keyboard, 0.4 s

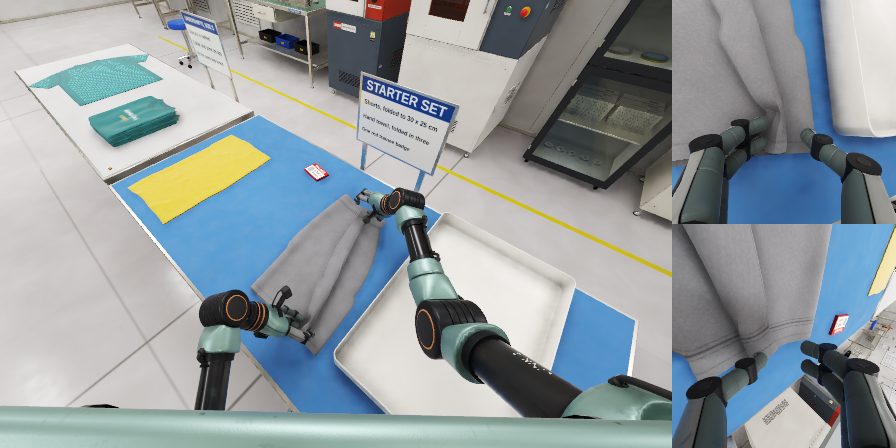R 103 645 591, -34 72 61, -62 -66 43, 36, tips 0 -27 146, 12 26 147, -12 26 147. L -85 679 197, 55 83 10, 65 -35 -68, 36, tips 0 27 146, 12 -26 147, -12 -26 147. Base. Head 1 51. Camera 714, 0 78 62, 100 0 0

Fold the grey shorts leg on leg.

R> a24 w17 e2 l6 x1 L> middle 0 0 -1
